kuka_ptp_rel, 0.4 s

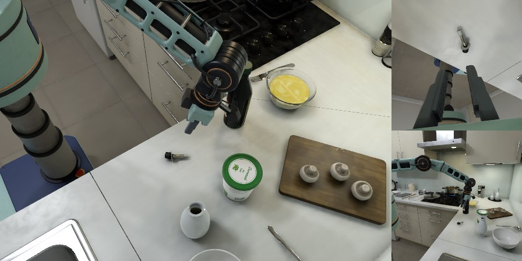R joints 62 77 5 42 -10 78 -15, 352 -605 131, -23 20 -95, -66 -75 0, 27. Torso joints 380. Camera 95 -973 794, 34 44 -83, 82 -58 3

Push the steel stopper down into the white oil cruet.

PTP_REL {A1 -0.22, A2 8.50, A3 -0.63, A4 -7.85, A5 -1.57, A6 -0.61, A7 -5.16}
